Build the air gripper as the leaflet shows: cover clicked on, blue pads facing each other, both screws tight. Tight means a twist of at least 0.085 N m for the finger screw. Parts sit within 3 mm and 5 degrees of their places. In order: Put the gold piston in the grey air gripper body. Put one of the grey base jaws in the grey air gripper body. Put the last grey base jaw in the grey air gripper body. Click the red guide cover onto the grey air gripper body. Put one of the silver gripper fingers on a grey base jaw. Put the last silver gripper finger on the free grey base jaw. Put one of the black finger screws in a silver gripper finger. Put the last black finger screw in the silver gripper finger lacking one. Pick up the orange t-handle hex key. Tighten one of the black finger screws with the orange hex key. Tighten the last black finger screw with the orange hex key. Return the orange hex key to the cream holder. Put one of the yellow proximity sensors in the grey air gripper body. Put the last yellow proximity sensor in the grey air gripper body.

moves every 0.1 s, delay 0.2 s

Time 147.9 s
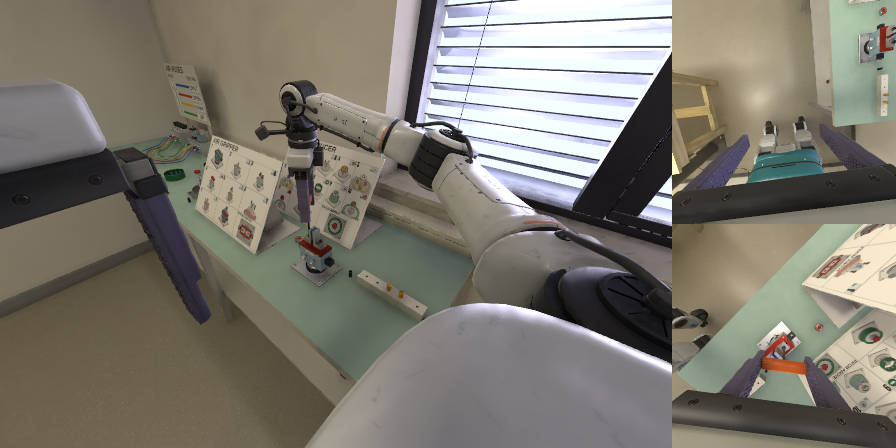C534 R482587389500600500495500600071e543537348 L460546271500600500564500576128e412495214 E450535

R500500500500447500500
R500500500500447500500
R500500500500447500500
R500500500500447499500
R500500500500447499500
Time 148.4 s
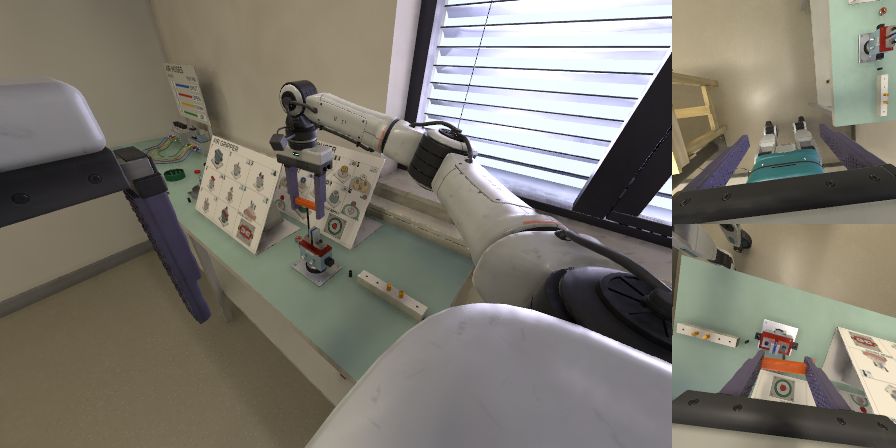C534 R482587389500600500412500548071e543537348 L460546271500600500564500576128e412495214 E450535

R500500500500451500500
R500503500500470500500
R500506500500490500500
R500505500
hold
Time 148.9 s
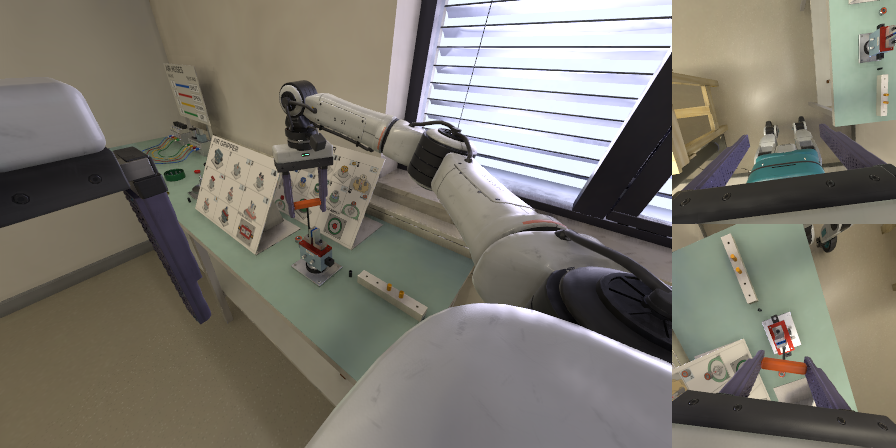C534 R482588389500600500407500464071e543537348 L460546271500600500564500576128e412495214 E450535

hold
R500502500500522500500
R500502500500544500500
R501502500500552500500
R501502500500552500500
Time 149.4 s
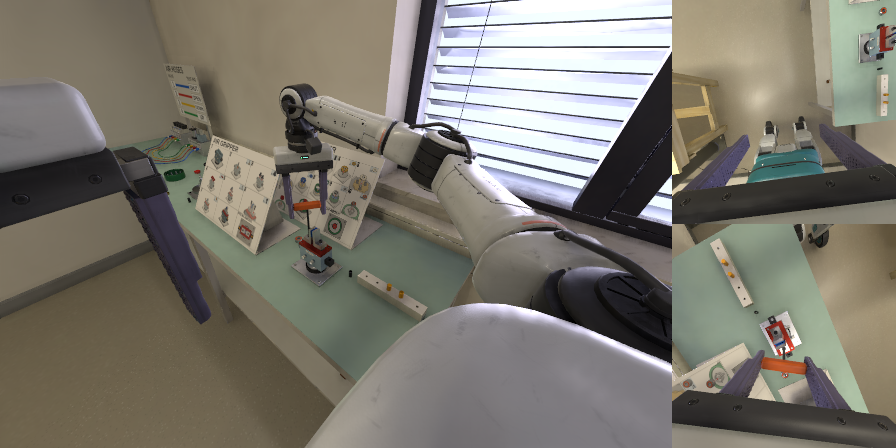C534 R482589390500600500401500485071e543537349 L460546271500600500564500576128e412495215 E450535

R500502500500552500500
R500502500500553500500
R500502501500553500500
R500502501500552500500
R500502501500553500500e502498499
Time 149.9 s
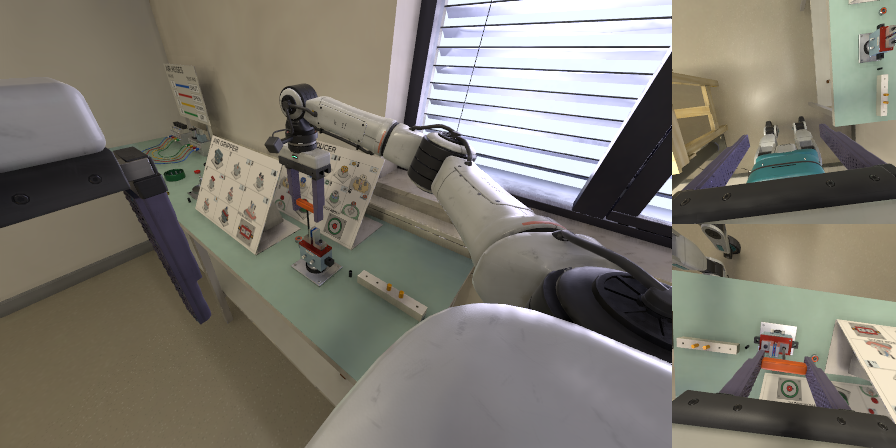C534 R482589389500600500433500574071e543538349 L460546271500600500564500576128e412495214 E450535

R500502500500553500500
R500502500500552500500
R500502500500552500500
R500502500500552500500
R500502500500552500500
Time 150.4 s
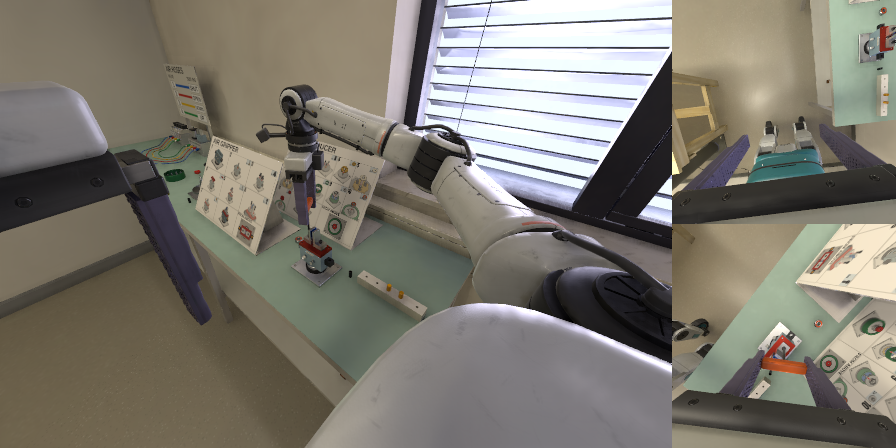C534 R482589389500600500526500597071e543538349 L460546271500600500564500576128e412495215 E450535

R500502500500552500500
R500502501500552500500
R500502501500552500500
R500502500501553500500
R500502500501553500500
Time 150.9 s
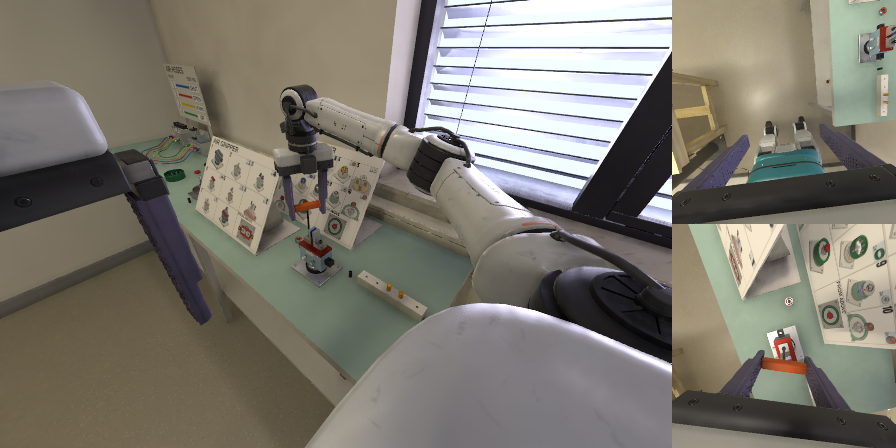C534 R482589389500600500595500531071e543539349 L460546271500600500564500576128e412495215 E450535

R500502501500552500500
R500502501500552500500
R500502501500552500500
R501502501500552500500
R500502501500551500500
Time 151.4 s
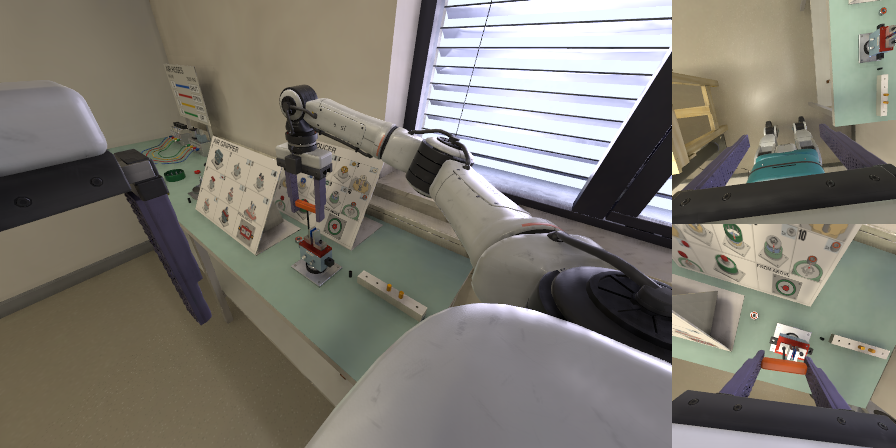C534 R482589389500600500577500437071e543540349 L460546271500600500564500576128e412495215 E450535

R500502501500542499500e500498500
R501502501500532499500
R501502501500522500500
R501502500501513500500
R501502500501507500500
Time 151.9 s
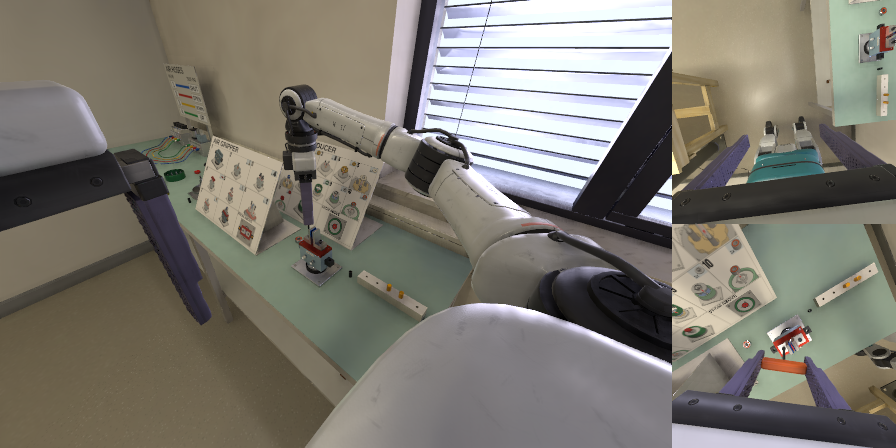C534 R482589389500600500512500401071e542539349 L460546271500600500564500576128e412495215 E450535

hold
hold
R500501501500492499500
R500499501500482499500
R501494501500476499500
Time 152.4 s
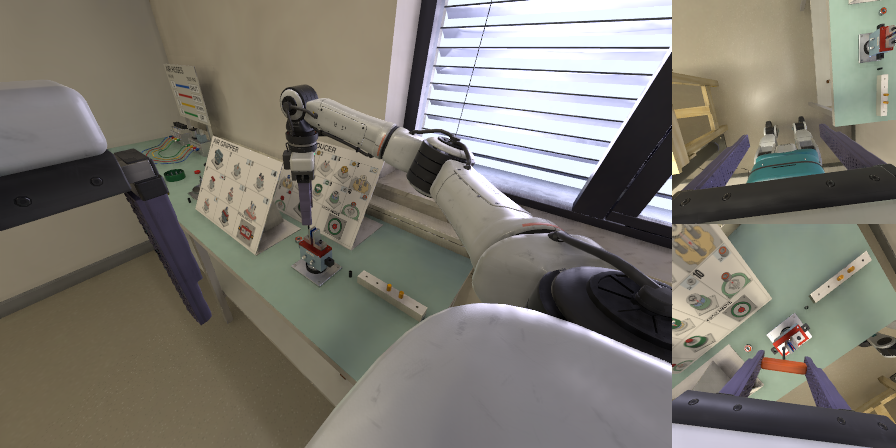C534 R482589389500600500506500400071e543540349 L460546271500600500564500576128e412495215 E450535

R501488500500472500500
R500487500500463500500
R499488500500454500500
R499490500500450500500
R500490500500449500500
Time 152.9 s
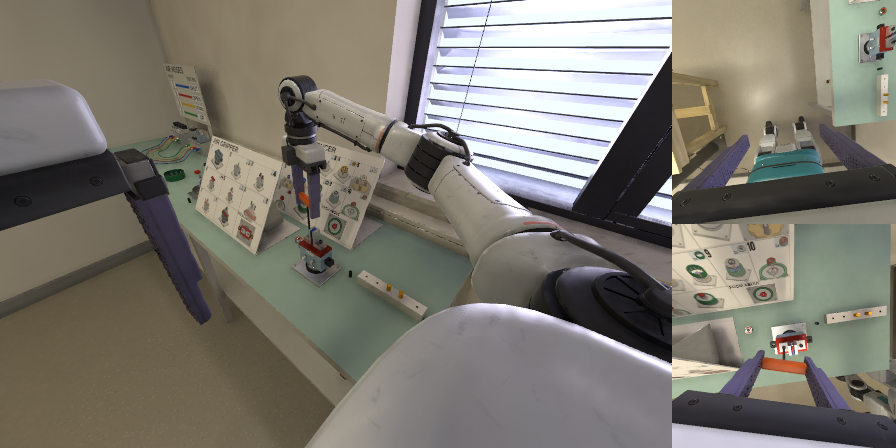C534 R482585390500600500560500420071e542538348 L460546271500600500564500576128e412495214 E450535

R500489500500449500500
R500490499500449500500
R502493498500449500500
R504495497500449500500
R506498495500449500500
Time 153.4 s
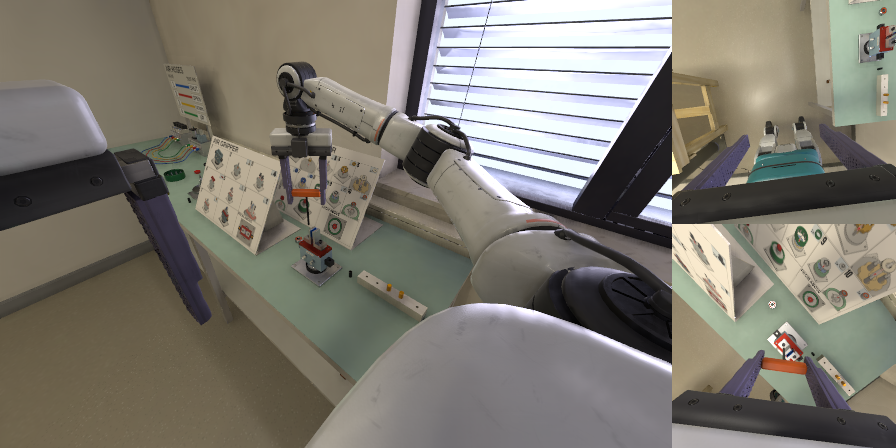C534 R482579389500600500600500506071e541535348 L460546271500600500564500576128e412495214 E450535

R506499494500448500500
R507500493499448500500
R507500493499449500500
R507500494499449500500
R507500493499449500500
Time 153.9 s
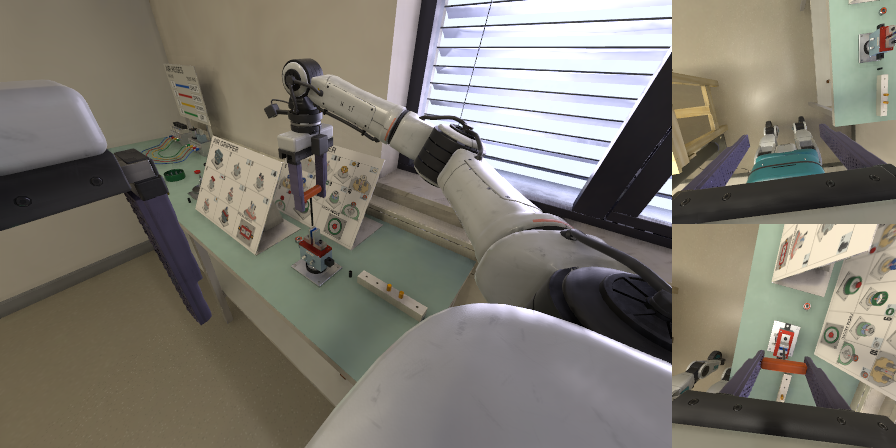C534 R486578386500600500550500587071e545535348 L460546271500600500564500576128e412495214 E450535

R507500493500449500500
R507500494500449500500
R505503495500449499500
R503506497500448499500
R501507499499448500500
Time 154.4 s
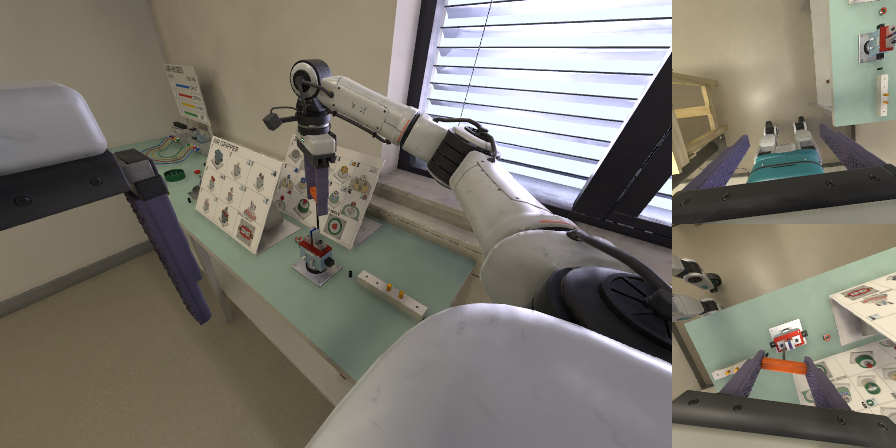C534 R489578383500600500455500589071e551536348 L460546271500600500564500576128e412495214 E450535

R501508500499449500500e504499499
R500509500500449500500
R500508500500449500500
R500509500500450500500
R500509500500452500500
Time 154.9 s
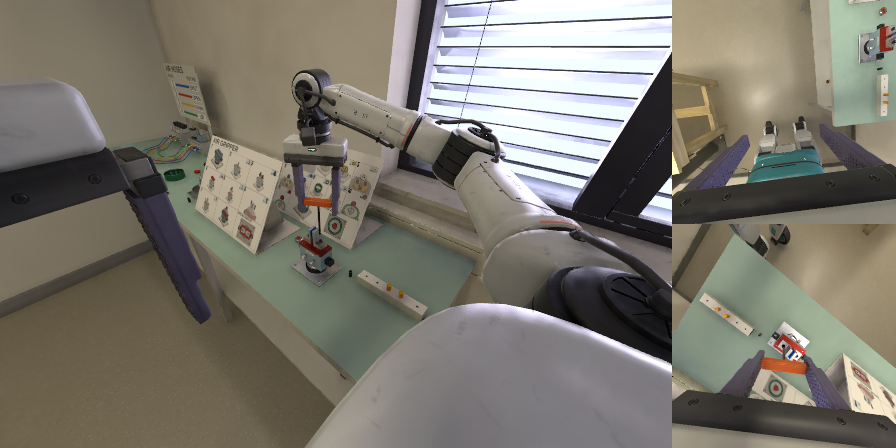C534 R490583382500600499401500511071e553536348 L460546271500600500564500576128e412495214 E450535

R500507500500461500500
R500504500500473500500
R500502500501485500500
hold
hold
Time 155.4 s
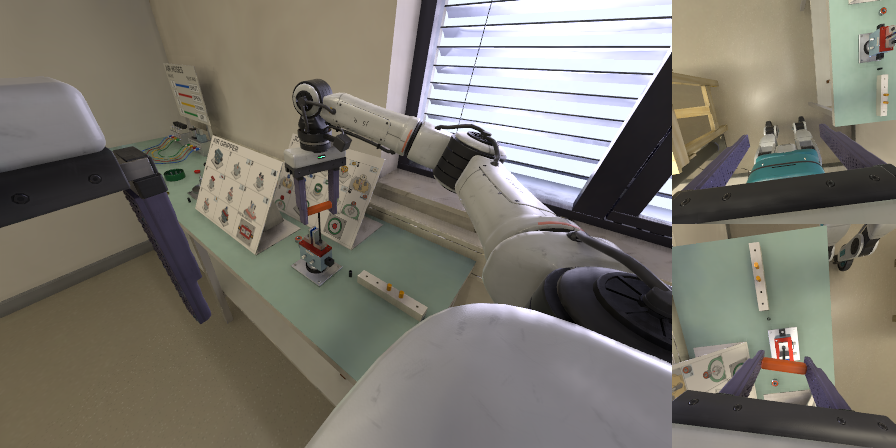C534 R490586382500600500418500443071e554537348 L460546271500600500564500576128e412495214 E450535

R501500500
R501501500
R501503500
R501505500
R501504500
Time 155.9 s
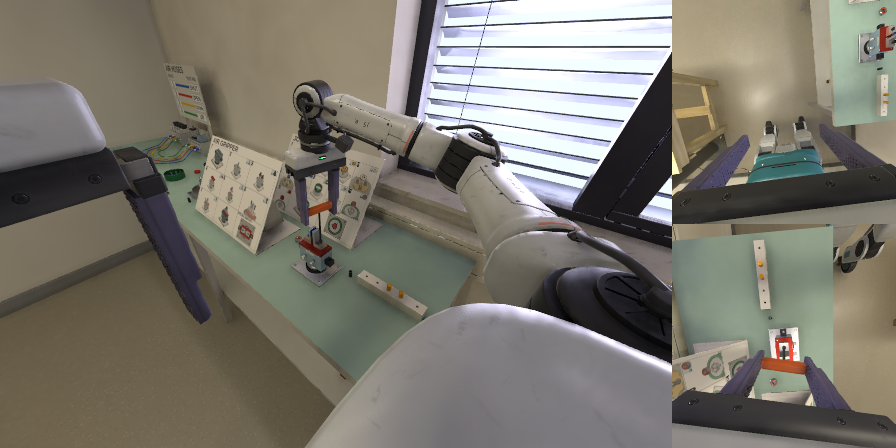C534 R490587382500600500419500442071e554538348 L460546271500600500564500576128e412495214 E450535

R500502500
hold
hold
R500501500500521500500
R500501500500543500500
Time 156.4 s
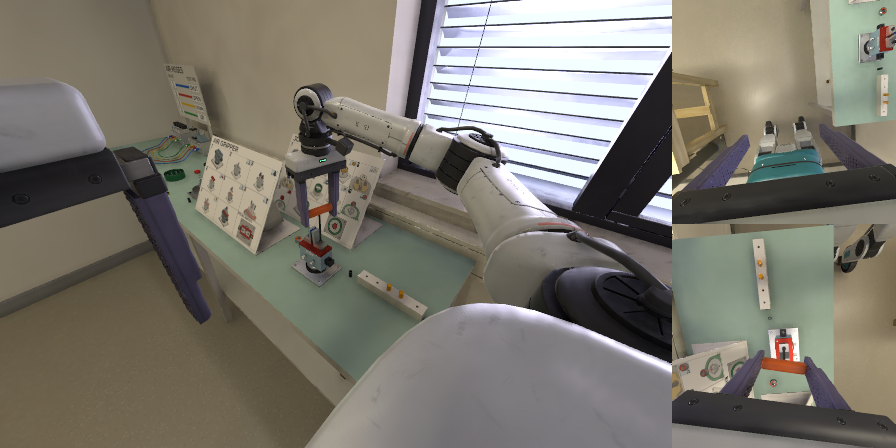C534 R490588382500600500419500442071e555538348 L460546271500600500564500576128e412495214 E450535

R500501500500550500500
R500501500500551500500
R500501500500551500500e501499499
R501501500500551500500
R501501500500551501500
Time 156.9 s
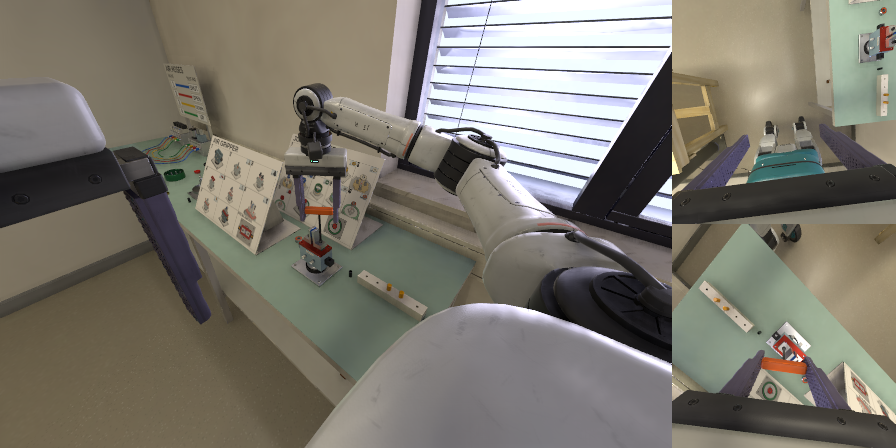C534 R490588382500600500402500519071e554539348 L460546271500600500564500576128e412495214 E450535

R500501500500551501500
R500501500499551500500
R500501500499551500500
R500501500500551500500
R500501500500551500500e501499500
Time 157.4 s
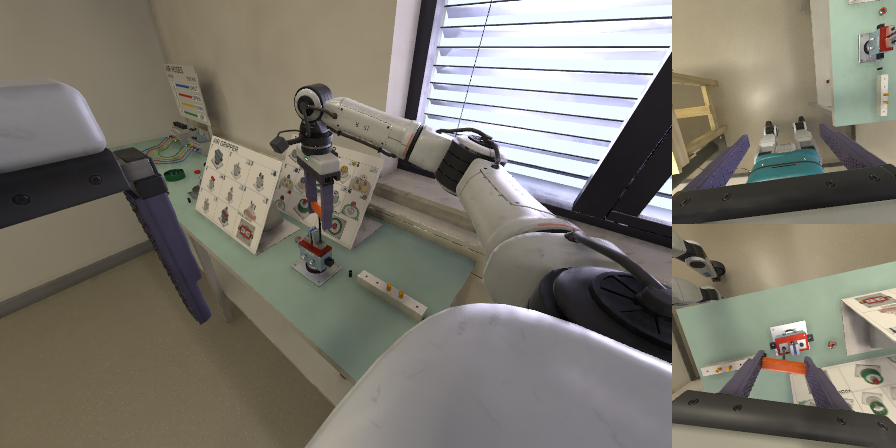C534 R490588382500600500461500592071e555539348 L460546271500600500564500576128e412495214 E450535

R500501500500551500500
R500501500500551500500
R500501500500551500500
R500501500500551500500
R500501500500551500500
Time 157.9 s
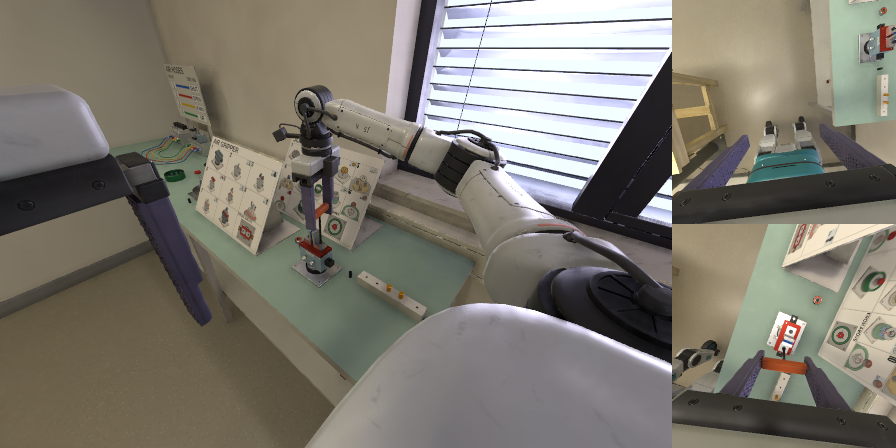C534 R490589382500600500556500583071e555540348 L460547271500600500564500576128e412495215 E450535

R500501500501551500500e501499501
R500501500501551500500
R500501501500551500500
R500501501500550500500
R500501501500551500500
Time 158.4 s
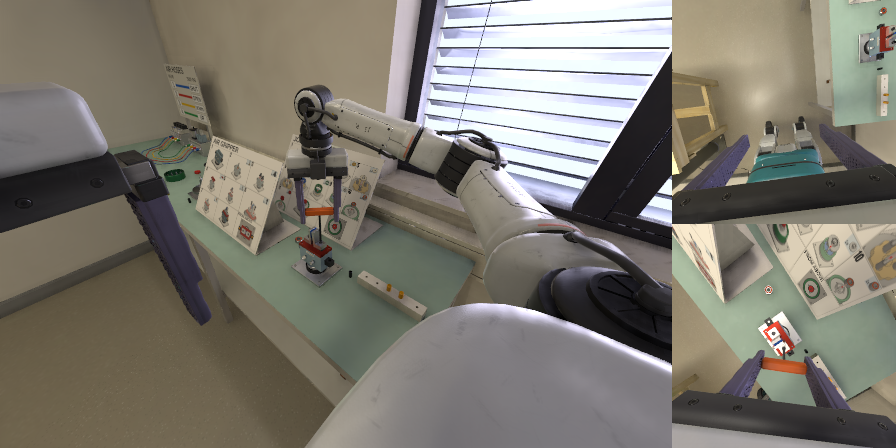C534 R490589382500600500600500500071e555540348 L459547271500600500564500576128e412495215 E450535

R500501500500551500500
R500501500500551500500e501499501
R500501500500551500500
R500501501500551500500
R500501501500551500500
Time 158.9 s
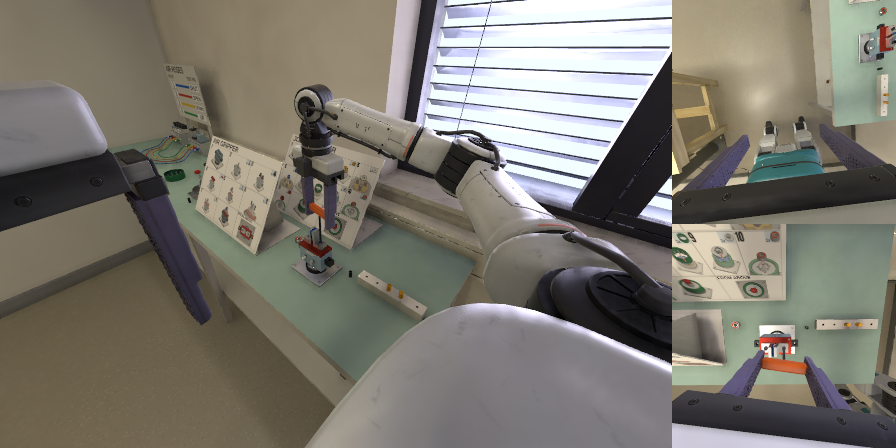C534 R490588382500600500556500417071e555540348 L460546271500600500564500576128e412495214 E450535

R500500500500547500500
R500497500500525499500
R500494500500499499500
R500494500500474500500
R500497500500455500500
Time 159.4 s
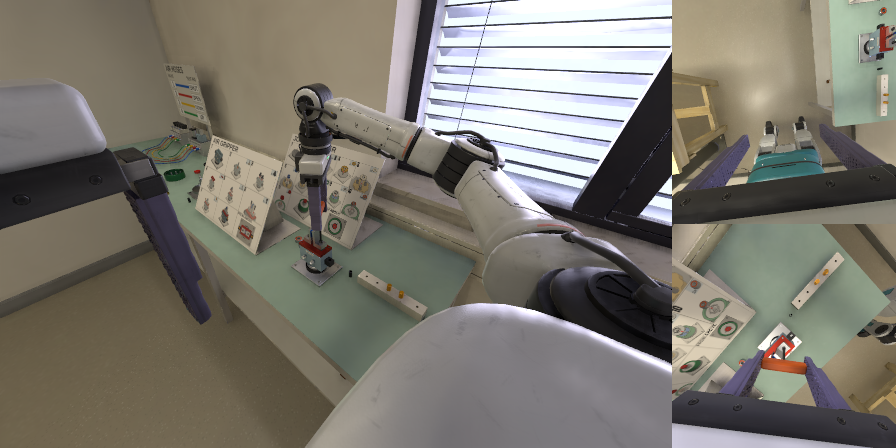C534 R490588382500600500489500401071e554540348 L460546271500600500564500576128e412495214 E450535

R500500500500448500500
R500500500500448500500e502495499
R500500500500448500500
R500500500500447500500
R500500500500447500500
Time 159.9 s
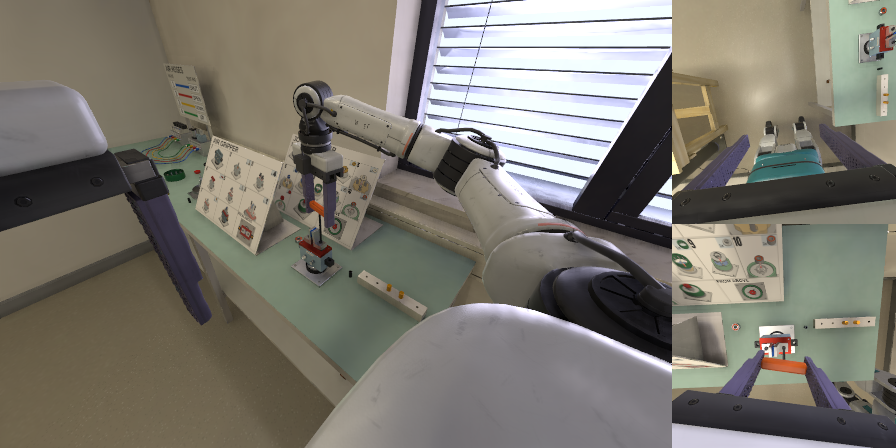C534 R490587382500600500569500427071e554539348 L460547271500600500565500576128e412495214 E450535

R500500501500447500500
R500500500500447500500
R500500500500447500500
R500500500500447500500
R500500500500447500500
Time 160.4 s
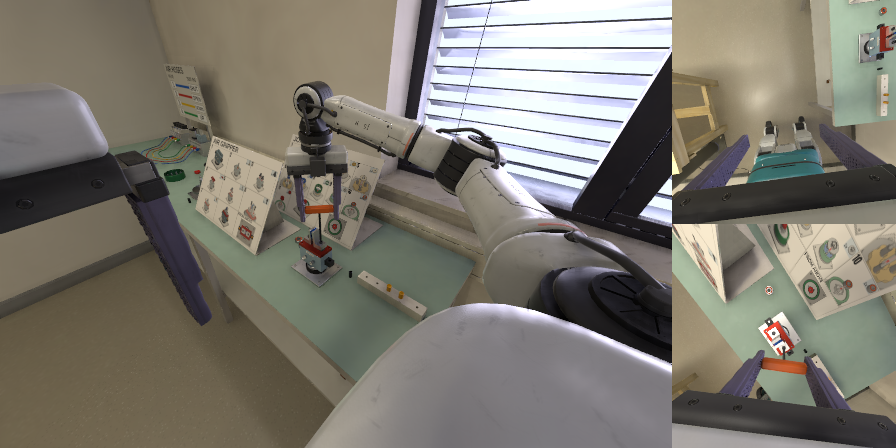C534 R490587382500600500598500521071e554539348 L460547271500600500564500576128e412495214 E450535

R500500500500448500500
R500500500500448500500
R500500500499447500500
R500500500499447500500
R500500500500447500500
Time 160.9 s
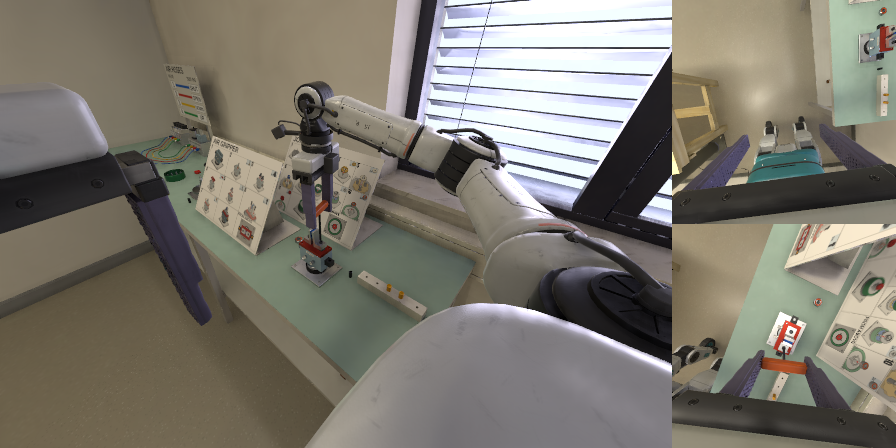C534 R490587382500600500534500594071e555539348 L460547271500600500564500576128e412495214 E450535

R500500500501447500500
R500500500500447500500e499495500
R500500500500447499500
R500499500500447500500
R500499500500447500500
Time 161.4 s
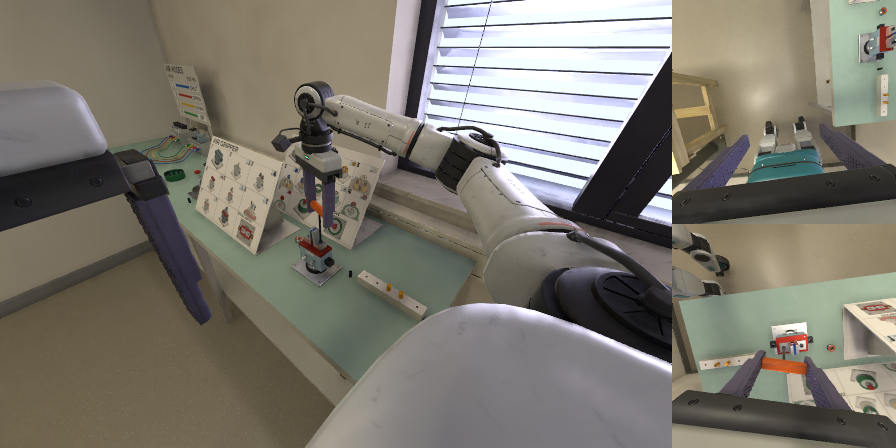C534 R490587382500600500438500578071e555538348 L460546271500600500564500576128e412495214 E450535

R500500500500447500500
R500500500500447499500
R500500500500447499500
R500500500500451500500
R500504500500470500500
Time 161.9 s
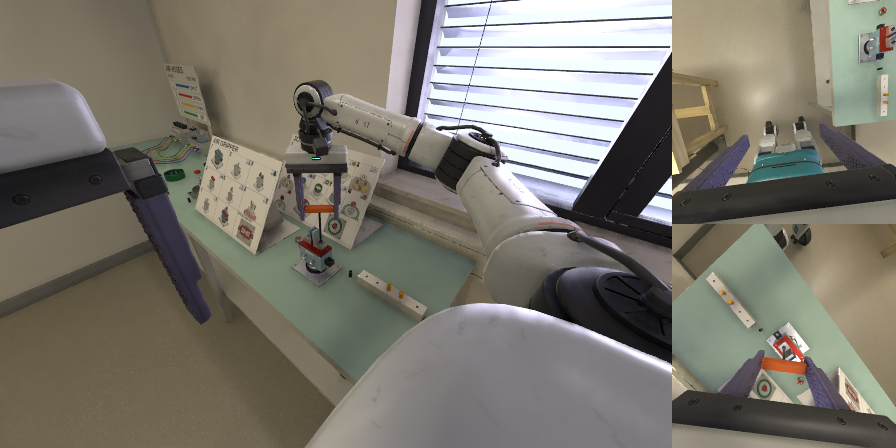C534 R490587382500600500401500487071e554538348 L460546271500600500564500576128e412495214 E450535

R500506500500490500500
R500505500
R500502500500500500500
hold
R500501500
R500501500500504500500
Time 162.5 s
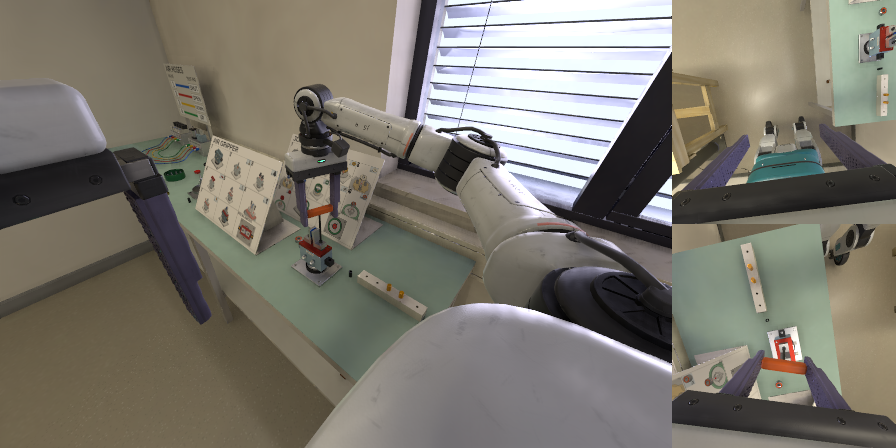C534 R490588382500600500412500452071e554538348 L460546271500600500564500576128e412495214 E450535

R500501500500523500500
R500501500500543500500
R500501500500552500500
R500501500500554500500
R500501500500554500500e502497499
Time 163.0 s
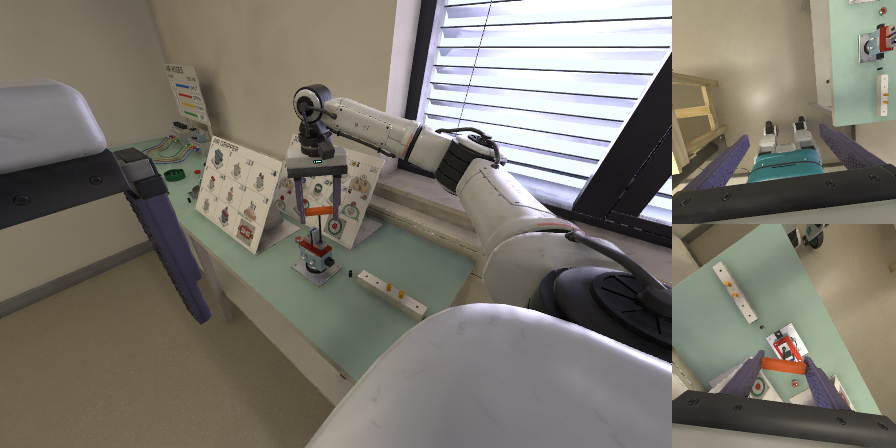C534 R490588382500600500400500495071e554539348 L460546271500600500564500576128e412495214 E450535

R500501500500554501500
R500501500500553501500
R500501500500553500500
R500501500500554500500
R500501500500554500500
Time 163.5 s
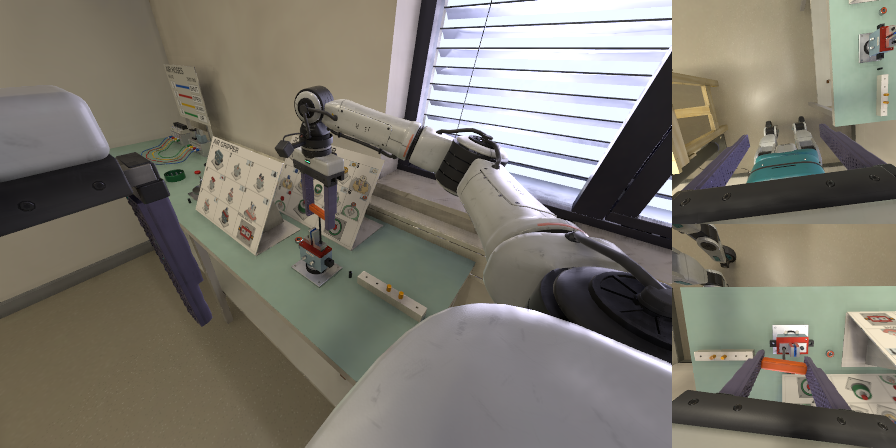C534 R490589382500600500444500583071e555539348 L460547271500600500564500576128e412495215 E450535

R500501500500554501500
R500501500500554501500
R500501500500553500500
R500501500500553500500
R500501500500554500500e501499501
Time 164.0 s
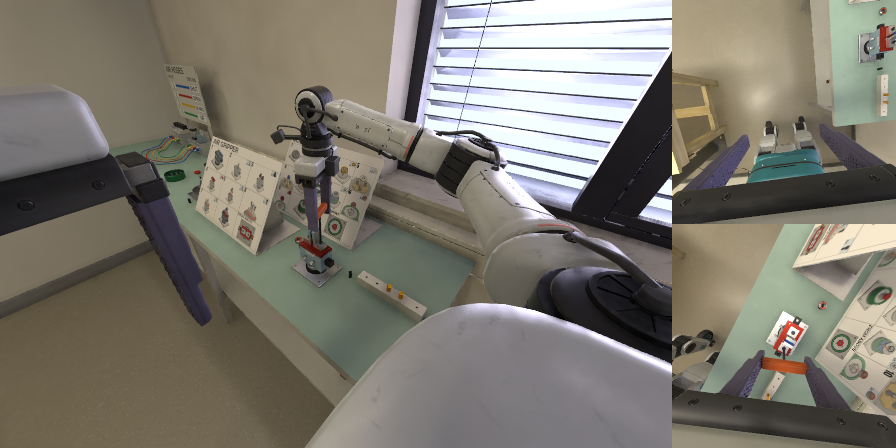C534 R490589382500600500543500590071e555540348 L460547271500600500564500576128e412495214 E450535

R500501500500554500500
R500501500500554500500
R500501500500553500500
R500501500500553500500
R500501500500554500500
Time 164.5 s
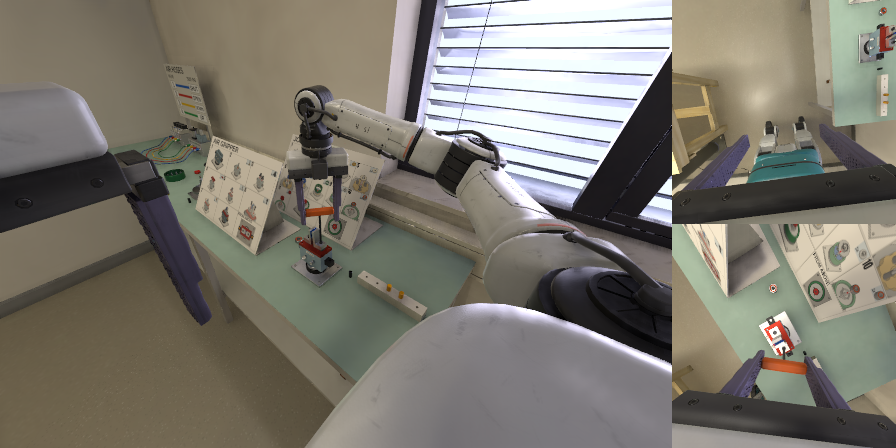C534 R490589382500600500600500509071e555540348 L460547271500600500564500576128e412495214 E450535

R500501500500554500500
R500501500500554500500e500499501
R500501501500553500500
R500501501500553500500
R500501500500554500500
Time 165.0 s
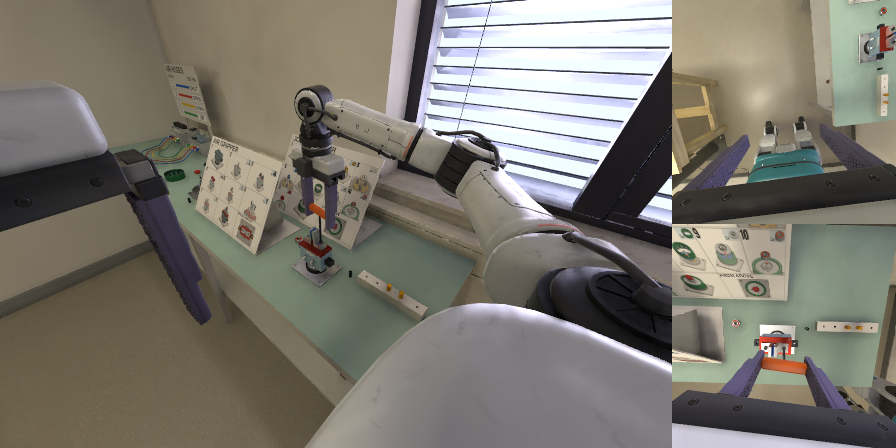C534 R490588382500600500559500419071e555540348 L460546271500600500564500576128e412495214 E450535

R500500500500550500500
R500497500500527500500
R500494500500500500500
R500494500500474500500
R500497500500455499500e500496501
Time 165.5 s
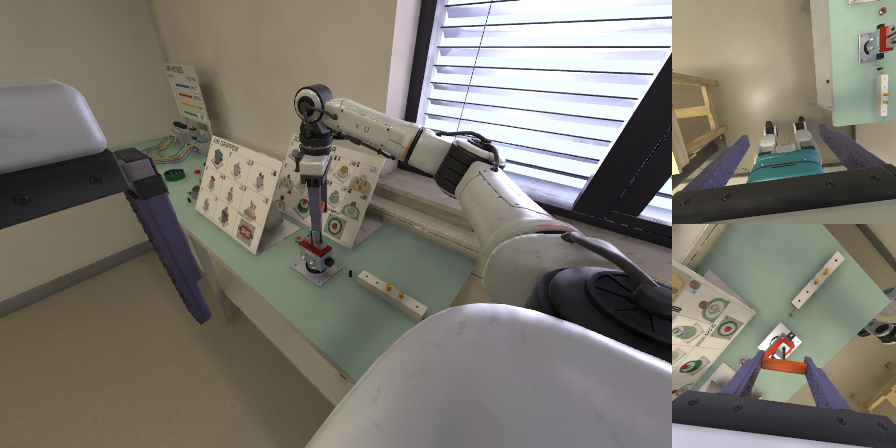C534 R490588382500600500488500401071e555540347 L460546271500600500564500576128e412495214 E450535

R500500500500448499500
R500500500500447500500
R500500500500447500500
R500500500500448500500
R500500500500448500500
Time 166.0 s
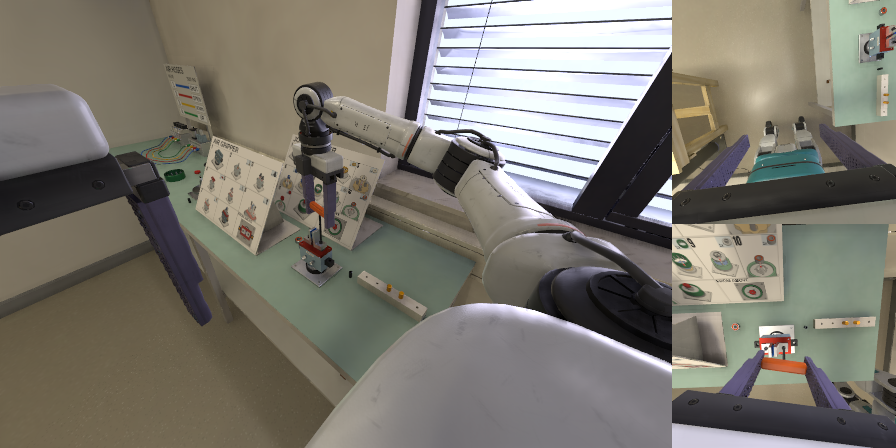C534 R490587382500600500569500428071e554539348 L460547271500600500564500576128e412495214 E450535

R500500501500447500500
R500500501500447500500
R500500500500447500500
R500500500500447500500
R500499500500447500500
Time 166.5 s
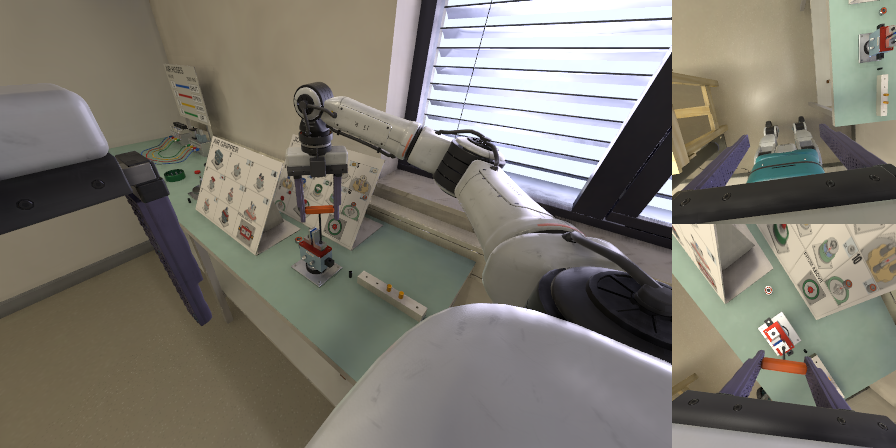C534 R490587382500600500598500520071e554540348 L460547271500600500564500576128e412495214 E450535

R500499500500447500500e501496499
R500500500499447500500
R500500500499447500500
R500500500500447500500
R500500500500447500500
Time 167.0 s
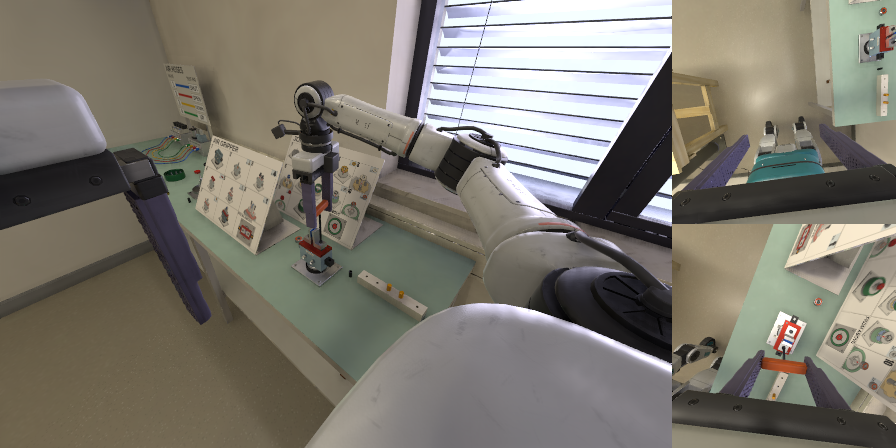C534 R490587382500600500534500594071e555538348 L460546271500600500564500576128e412495214 E450535

R500500500500447500500
R499500500500447500500
R500500500500447500500
R500500500500447500500
R500500500500448499500
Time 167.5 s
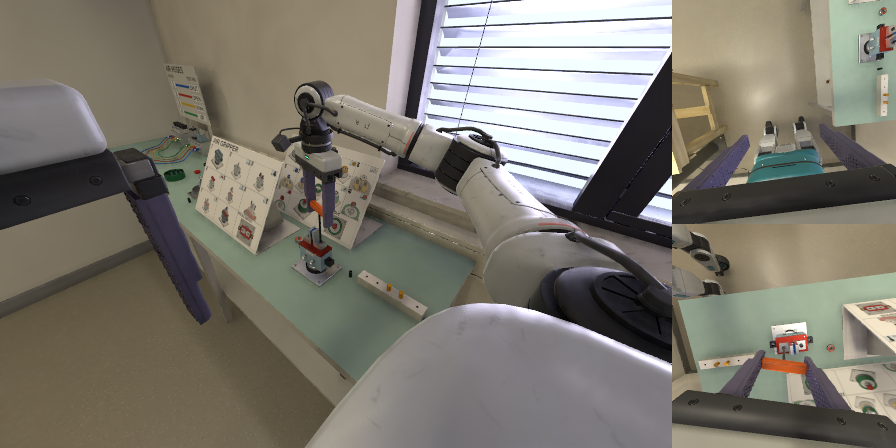C534 R490587382500600500437500578071e555538348 L460546271500600500564500576128e412495214 E450535

R500500500500448499500
R500500500500447500500e502496499
R500500499500447500500
R500500499500451500500
R500503500500469500500
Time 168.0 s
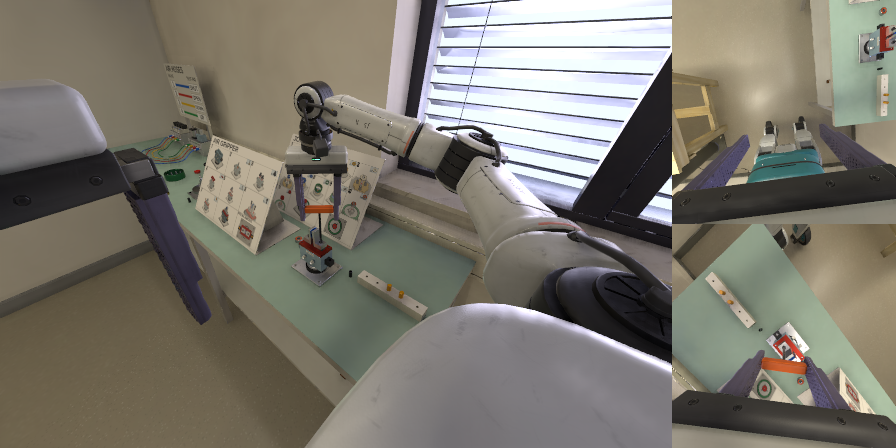C534 R490587382500600500401500488071e555538348 L460546271500600500564500576128e412495214 E450535

R500506501
R500505500
R500502500500500500500
hold
hold
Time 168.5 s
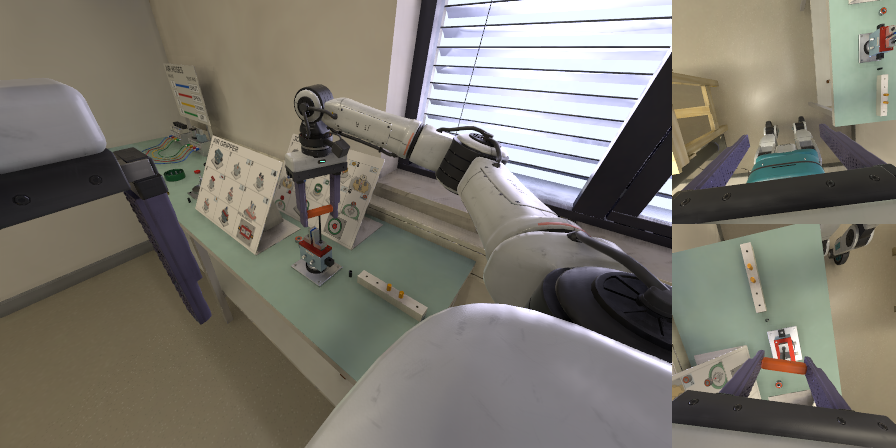C534 R490588382500600500412500452071e555538348 L460546271500600500564500576128e412495214 E450535

R500501500500523500500
R500501500500546500500
R500501500500553500500
R500501500500553500500
R500501500500554500500
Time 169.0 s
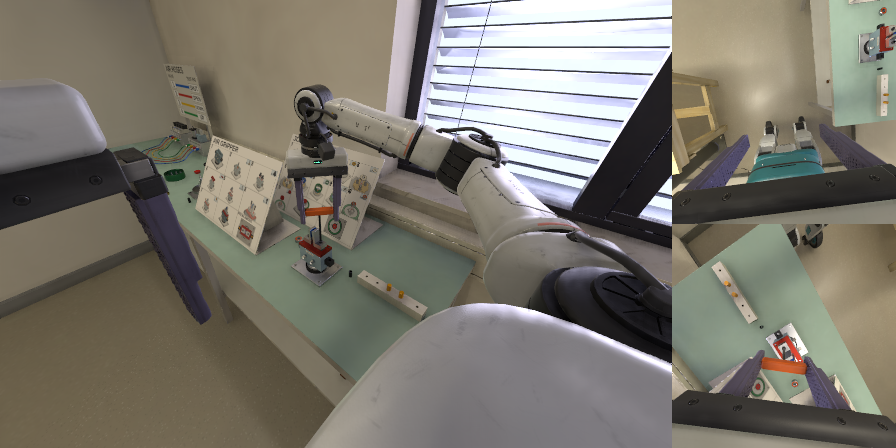C534 R490588382500600500400500495071e555538348 L460546271500600500564500576128e412495214 E450535

R500501500500554500500
R500501500500554501500
R500501500500554501500e502497499
R500501500500553500500
R500501500500553500500
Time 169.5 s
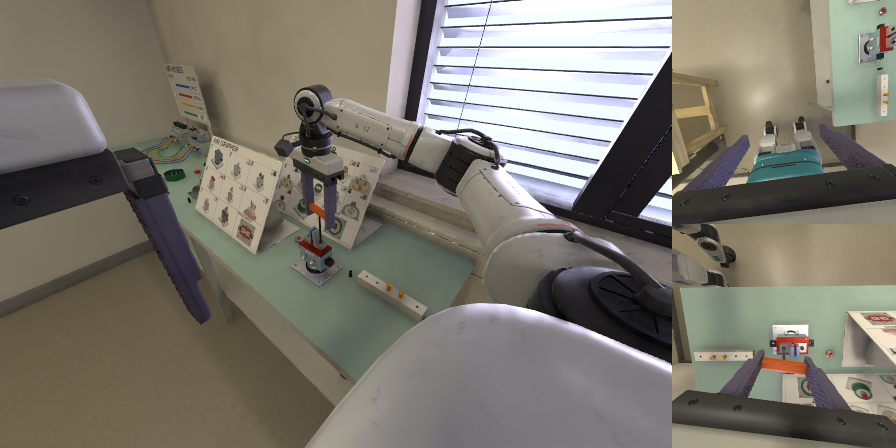C534 R490589382500600500445500583071e555539348 L460546271500600500565500576128e412495214 E450535

R500501500500554501500
R500501500500554501500
R500501500500553500500
R500501500500553500500
R500501500500554500500
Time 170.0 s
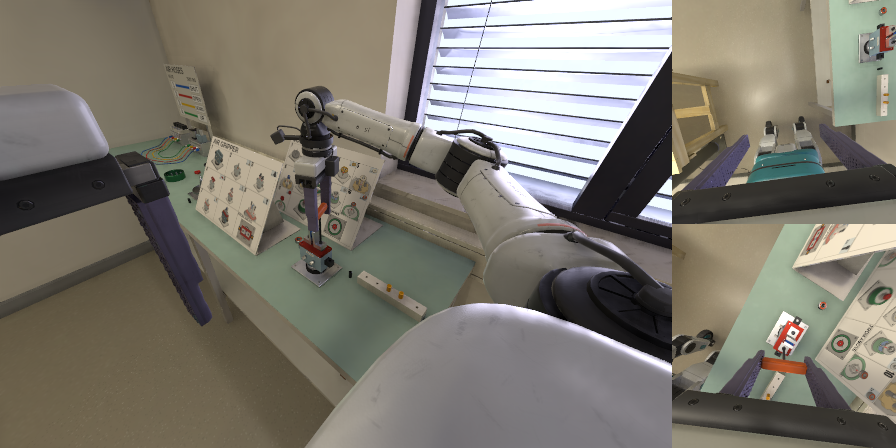C534 R490589382500600500543500590071e555539348 L460547271500600500564500576128e412495214 E450535

R500501500500554500500
R500501500500554500500
R500501500500554500500
R500501500500553500500e501499501
R500501500500553500500
